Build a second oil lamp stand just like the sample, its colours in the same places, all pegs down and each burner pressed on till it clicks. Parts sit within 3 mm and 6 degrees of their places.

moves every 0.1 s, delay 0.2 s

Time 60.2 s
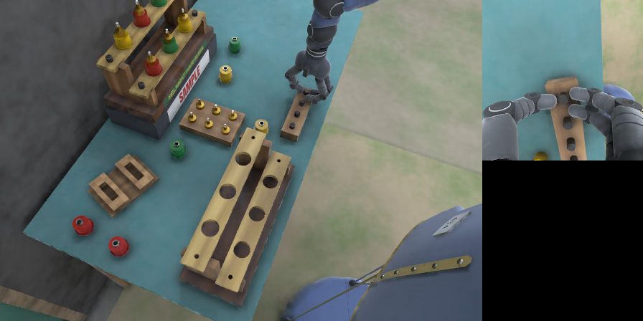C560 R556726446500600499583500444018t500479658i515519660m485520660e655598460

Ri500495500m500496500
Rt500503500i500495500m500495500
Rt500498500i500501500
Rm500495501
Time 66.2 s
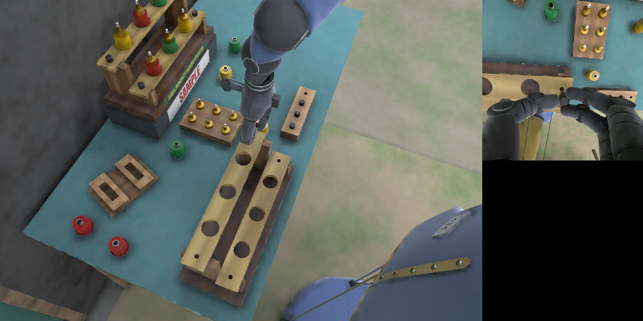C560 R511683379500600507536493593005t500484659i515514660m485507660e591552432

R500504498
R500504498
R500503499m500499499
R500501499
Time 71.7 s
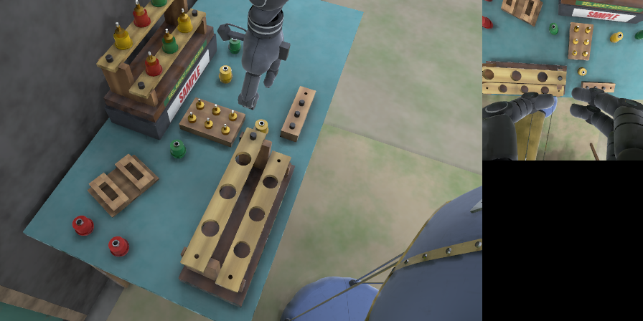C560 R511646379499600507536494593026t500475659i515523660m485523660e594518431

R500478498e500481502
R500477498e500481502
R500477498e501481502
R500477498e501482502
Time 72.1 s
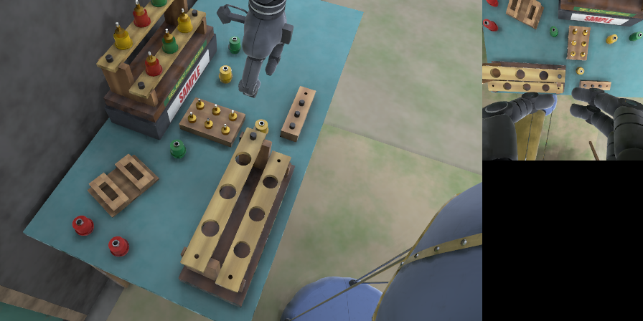C560 R511636379499600507537494593026t500475659i515523660m485523660e594508431

R500478498e500482502
R500478498e500482502
R500478498e500482502
R500477498e501481502
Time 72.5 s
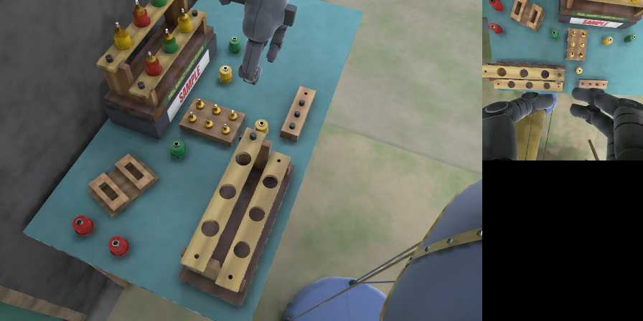C560 R511627379499600507537494593026t500475659i515523660m485523660e594499431

R500478498e501482502
R500481498e500484502
R500484498e499486503
R500488499e498489503
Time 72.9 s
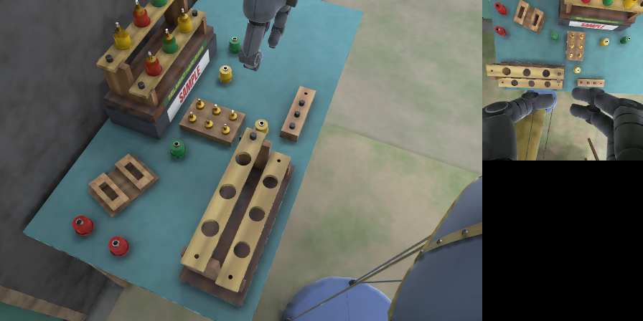C560 R511618379499600507537494593026t500475659i515523660m485523660e594490430

R500493499
hold
hold
R503498505500502500500
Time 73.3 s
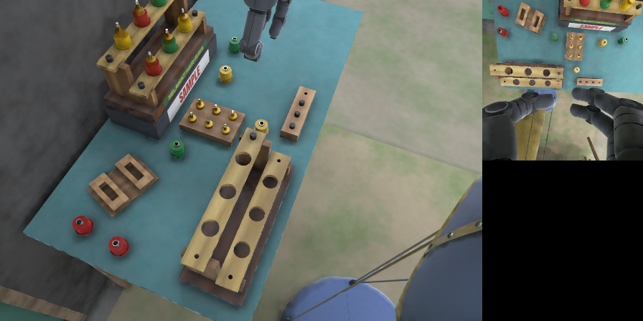C560 R511613379500600507536494593026t500475659i515523660m485523660e593484431

R506502514500505500500
R509512523500508500500
R512523531499510500500
R514530535499511500500
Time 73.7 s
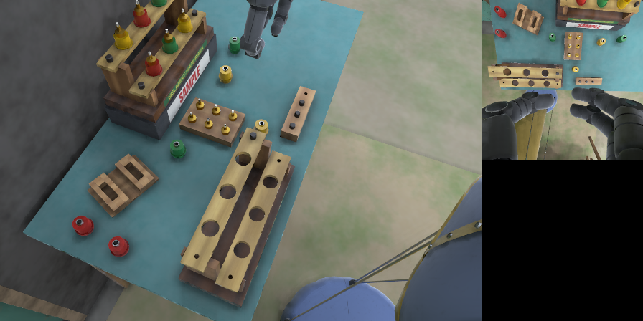C560 R512614383500600507540494592026t500475659i515523660m485523660e596486433

R517533536499512500500e520527522
R520534535499513500500e522527521
R521534532500513501500e524528521
R523534531500512501500
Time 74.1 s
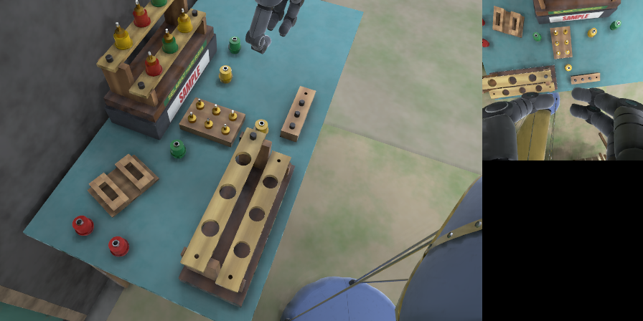C560 R518627398501600504555496584026t500475659i515523660m485523660e603496442

R525534530500512500500
R525536529500512500500
R525538527500512501500e526529515
R525540523500511501500
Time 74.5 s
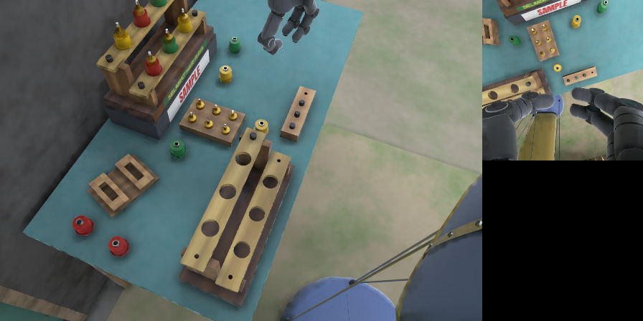C560 R528643413502600502570497572026t500475659i515523660m485523660e614509451

R524541520500509501500
R522543517500508500500
R521544515500508500500e515532510
R520547514500508501500e515534509
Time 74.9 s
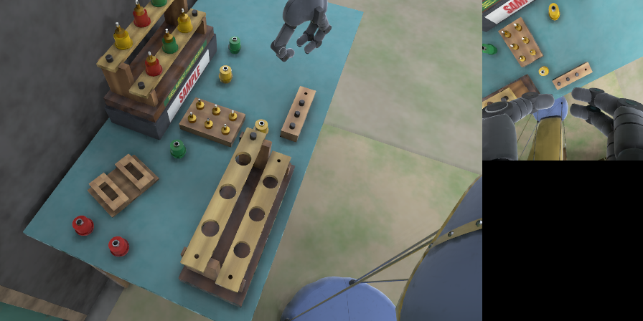C560 R539662425501600501581498559026t500475659i515524660m485523660e625522457

R518548511500506501500e512533508
R516549508500505501500e505534506
R512550506500504501500e501535505
R509551505501503501500e497536504
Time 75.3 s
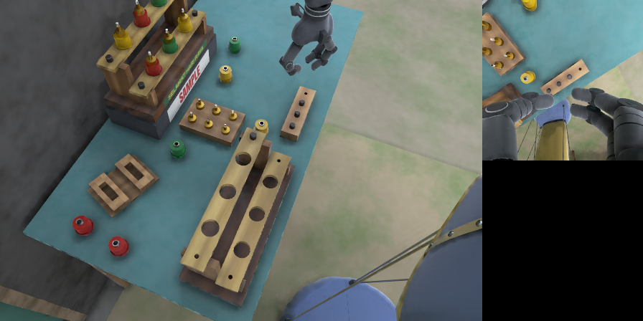C560 R547684431501600500587499550026t500475659i515524660m485523660e630536461

R507550502501502501500e497536504
R504542500e502543503
R502532499500501501500e510544503
R501520499e514535502
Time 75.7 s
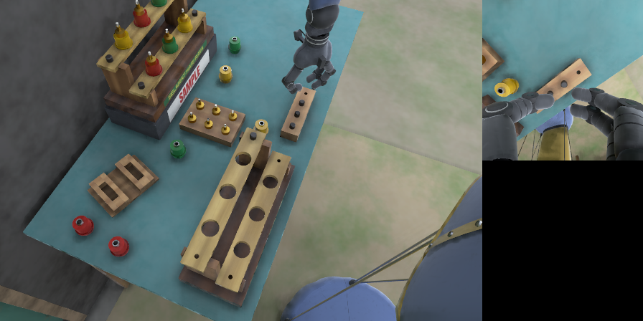C560 R551707434501600499589499545026t500475659i515524660m485523660e628550463

R500506500
R500502497e507514500
R499499498e509514500
Re506509500
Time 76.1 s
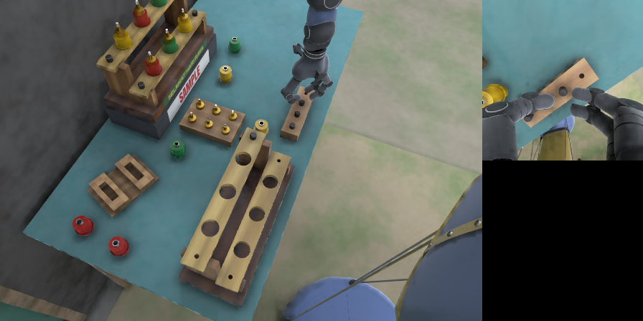C560 R552717435501600499590500544026t500475659i515524660m485523660e631563464

hold
hold
hold
R499506498e503516499
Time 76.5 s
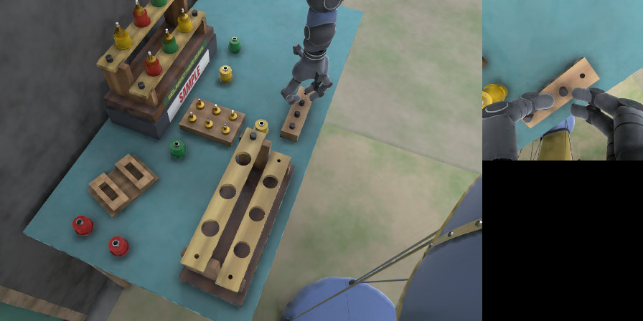C560 R552718435500600499590500544026t500475659i515524660m485523660e633566464

R499513499e507525499
R501515499e505521499
R500511499
R500507498
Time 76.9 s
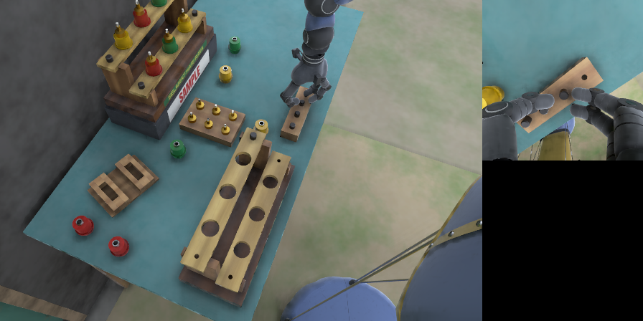C560 R552722435501600499590500544026t500475659i515524660m485523660e634572463

R500505498
hold
hold
hold
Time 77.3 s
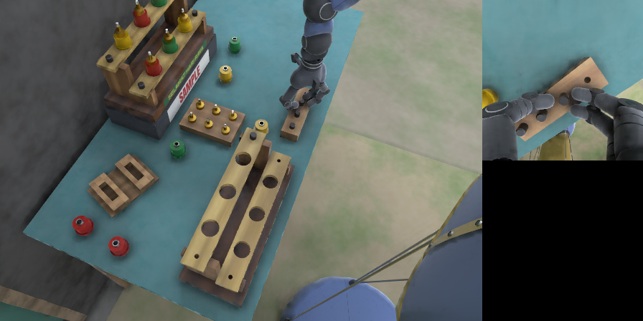C560 R551726435500600499590500544026t500475659i515524660m485523660e634575463

Rt500505500i500496500m500496500
Rt500506500i500495500m500495500
Rm500495500
Rt500503500i500495500m500495500
Rt500503500i500495500m500495500
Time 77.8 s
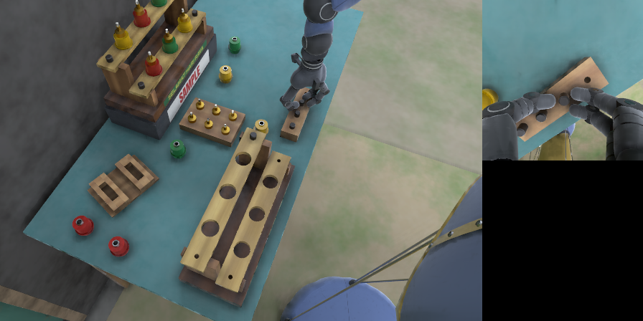C560 R551726435500600499590500544020t500478659i515521660m485521660e634575463

Ri500495500m500495500
Rt500503500i500495500m500495500
Rt500504500i500495500m500495500
Rt500499500i500501500m500495500
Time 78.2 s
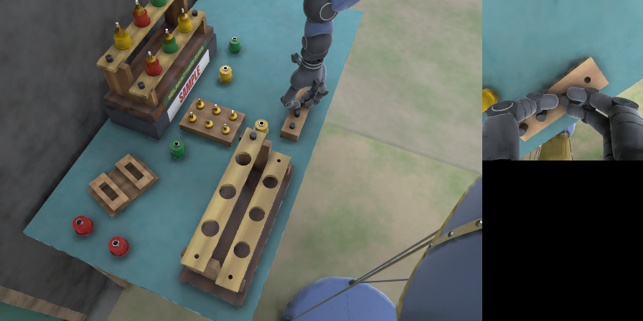C560 R551726435500600499590500544011t500482659i515515660m485515660e634575463

Ri500501500m500495500
Rt500501499i500498499m500499499
Rt500504498i500496499
Rt500505498
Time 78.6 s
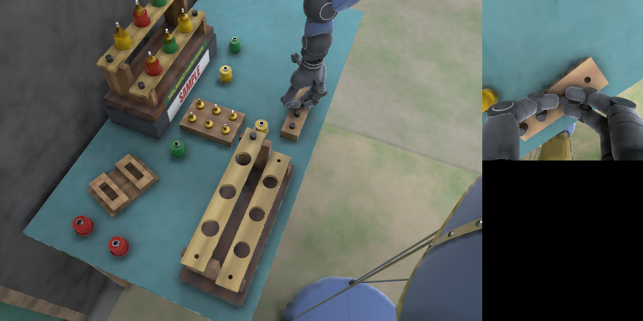C560 R551726435500600499590500544008t500482659i515514660m485510661e634575463

Rm500499499
R500496499i500496498
R500493499
R500488498
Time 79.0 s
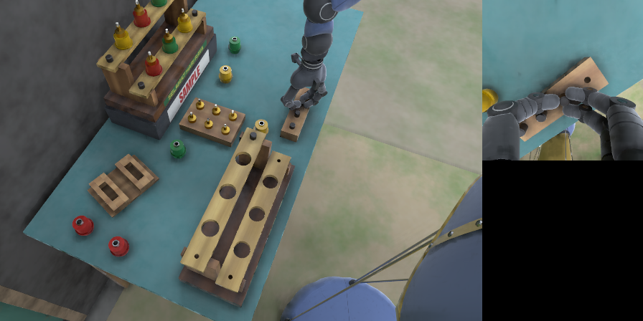C560 R551726435500600499590500544006t500484658i515514660m485511660e634575463

R500482498
R500475499
R498469496500499500500
R493468483500495499500
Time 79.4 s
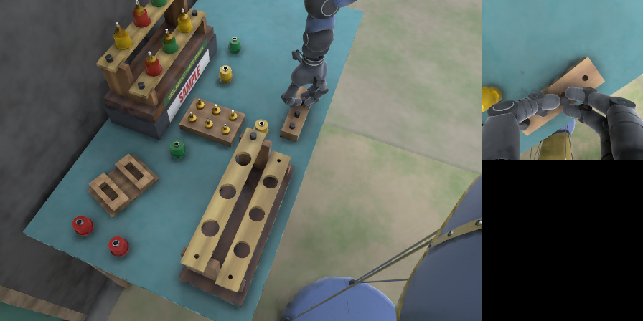C560 R552721435500600499590500544006t500484658i515514660m485511660e635573463

R488469469500491499500i500495498m500498499e482485500
R485475460501489498500e472487500
R483478455501488498500t500504499m500497499e466493498
R483480453501487498500t500504498
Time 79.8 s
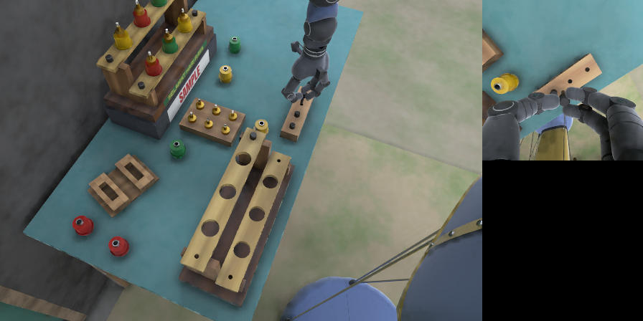C560 R549708428500600499586500551006t500484658i515513660m485511660e634566464

R484480455500487499500e463491496
R483479454500487499500i500495497
R484480453501487498500
R483480453501487498500
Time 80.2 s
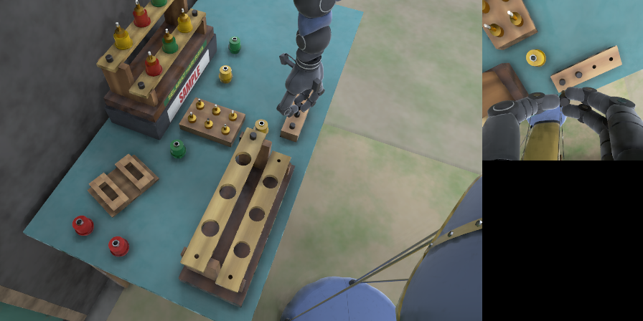C560 R542700409502600501575498566005t500485658i515513660m485510660e617562462

R483482453501486499500
R484486453501486499500e454495485
R484491454501487499500e453498483
R487502464500490499500e461505484
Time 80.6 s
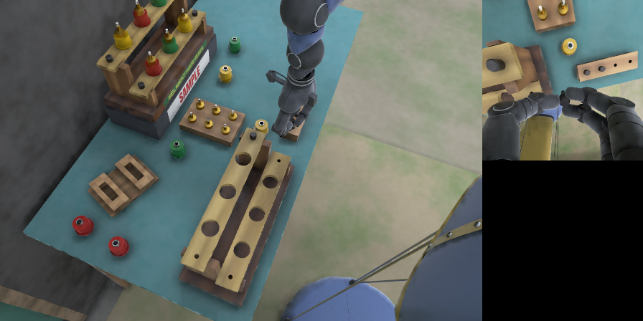C560 R535692389503600504560495580005t500485658i515513660m485510660e596558457

R491512476500494499500
R497515488500497500500
R499508496
R501503499
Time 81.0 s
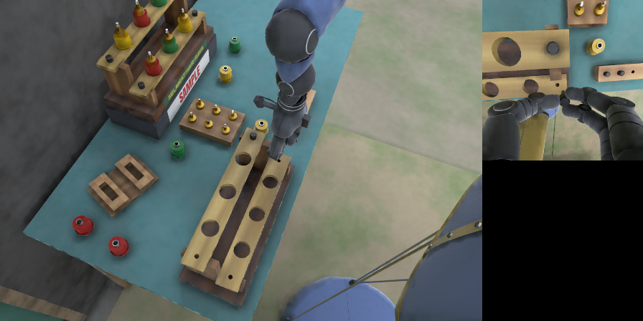C560 R530693373504600506547493588005t500485658i515513660m485510660e578560449

R501501499
hold
hold
hold
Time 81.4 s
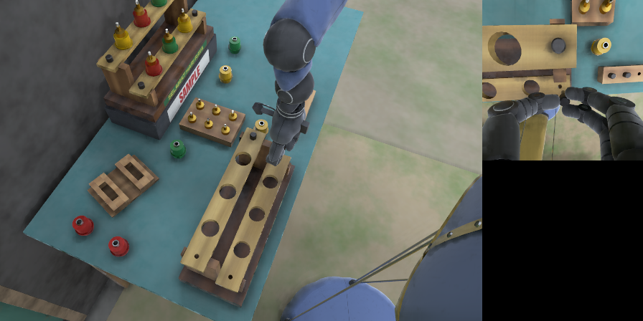C560 R530696373503600505546494589005t500485658i515513660m485510660e578562449

hold
R499506497500500501500
R498513495499501502500
R498512496
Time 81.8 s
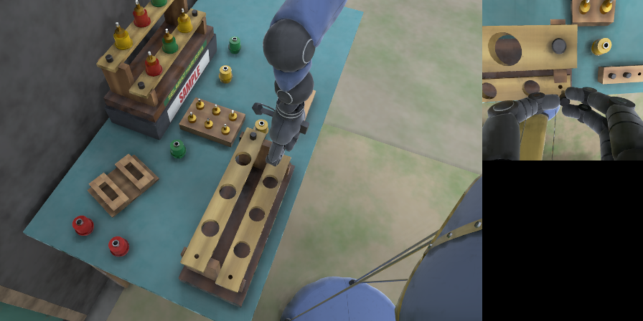C560 R530696373503600505546494589005t500485658i515513660m485510660e578562449

R499507499
R500505499
R500504498
R500504498
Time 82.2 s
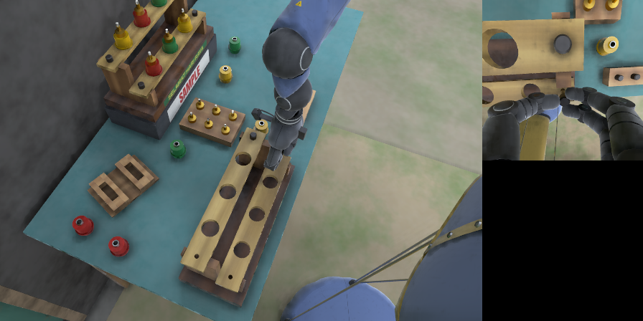C560 R529701372502600504547495588005t500485658i515513660m485510660e578567449

R500503499
R500501499
hold
Rt500503499i500494497
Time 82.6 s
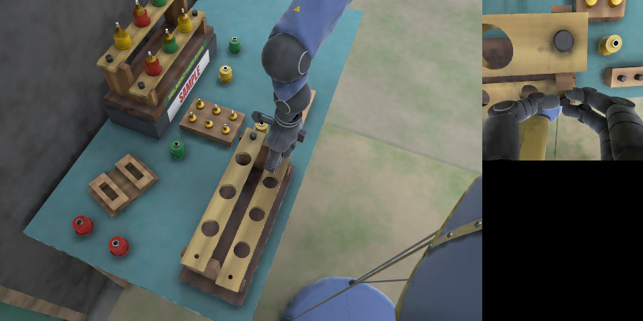C560 R529704372502600504547495588005t500485658i515513660m485510660e578569449

hold
R500499499
R500502499
R500505498
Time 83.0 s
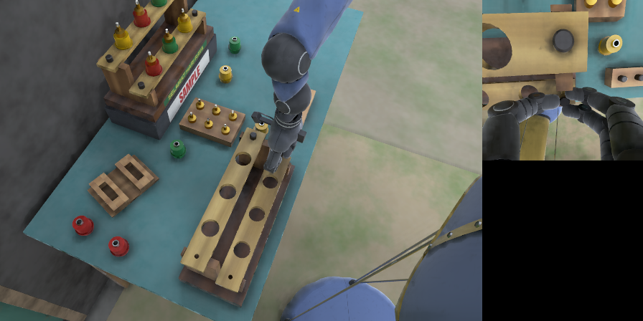C560 R529704372502600504547496588005t500484659i515513660m485510660e578569449

R500508498
R500509499
R501507499
R501503499
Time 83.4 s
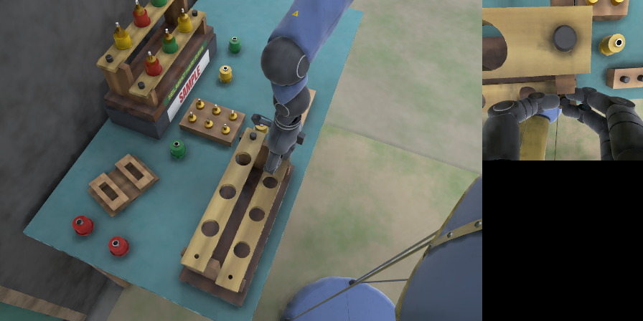C560 R529707372502600504547495588005t500484659i515513660m485510660e578571449

hold
R500499498
hold
hold
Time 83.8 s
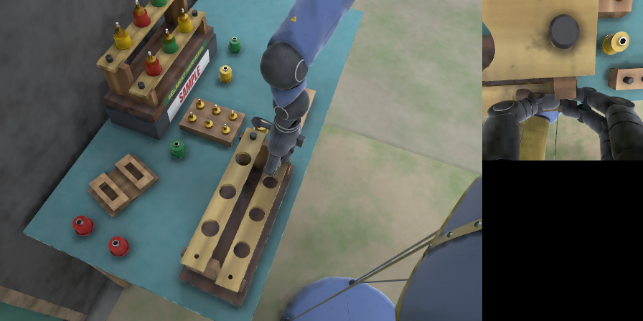C560 R529709372502600504547496588004t500484659i515513660m485510660e578573449

Rt500503499i500496498m500499500
Rt500501500i500498499
Rt500499500i500501500m500501500
R500498499t500498500i500502500m500502500
Rt500496500i500503500m500504500
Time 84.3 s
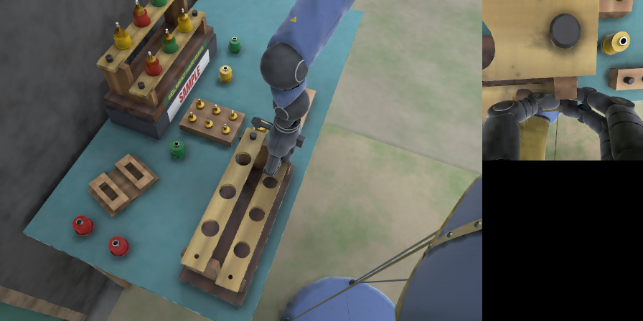C560 R529709372502600504547496588005t500484659i515513660m485510660e578573448

Rt500495500i500504500m500505500
Rt500490499i500510499m500514499
Rt500494500i500508500m500511500
Rt500497500m500508500
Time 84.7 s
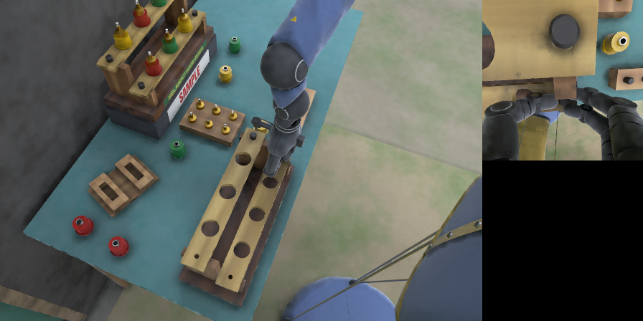C560 R529709372502600504547496588012t500480659i515516661m485513660e578573449

Ri500502500
hold
hold
R500497498
R500491498
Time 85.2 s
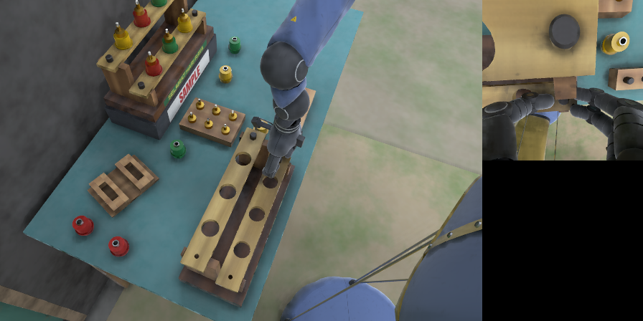C560 R529709372502600504547496588027t500475659i515523660m485524660e578573449

R500482499
R501471501e505478503
R502462504500502499500e509471506
R505460513500507500500e521471510
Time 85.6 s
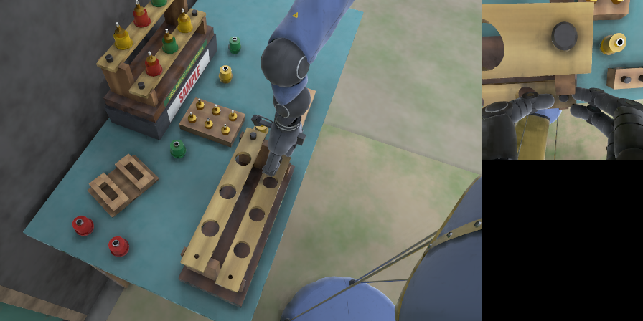C560 R529706372501600504547496588027t500475659i515524660m485524660e578570449

R510466523499513500500
R513479531499516499500
R513496535499517499500
R513509536499517500500
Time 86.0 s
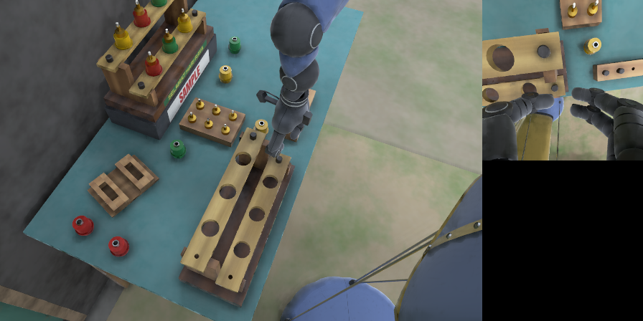C560 R531690378501600504556496583027t500475659i515524660m485524660e587558453

R513515535499517500500e539511512
R513518534500517500500e536512509
R513520535500518501500e539513509
R514522535500518501500
